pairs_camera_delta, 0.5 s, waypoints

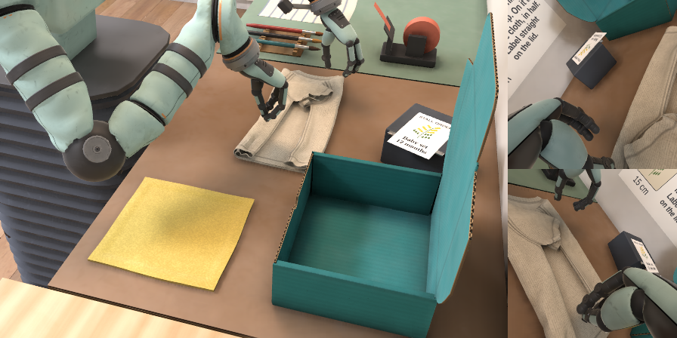R 20 -106 1038, -10 77 63, 99 9 5, 0, tips 10 40 103, 21 41 105, 2 44 107. L 171 -208 1159, -2 76 65, -77 -43 48, 33, tips 13 -17 105, 18 -62 105, 4 -62 105. Base. Camera 642, 0 -78 -63

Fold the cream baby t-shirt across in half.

R: position x=+29 y=-89 z=+93 rotation rx=+1.4 ry=-19.3 rz=-22.7 grip=+34 thumb thumb_x=+1 thumb_y=-23 thumb_z=+1 index index_x=-2 index_y=+21 index_z=+1 middle middle_x=+1 middle_y=+18 middle_z=-1 | L: position x=+12 y=-28 z=+28 rotation rx=-2.0 ry=+22.9 rz=+17.5 thumb thumb_x=+0 thumb_y=+0 thumb_z=+0 index index_x=+0 index_y=+0 index_z=+0 middle middle_x=+0 middle_y=+0 middle_z=+0 | base forward=+0 left=+0 turn_left=+0.0
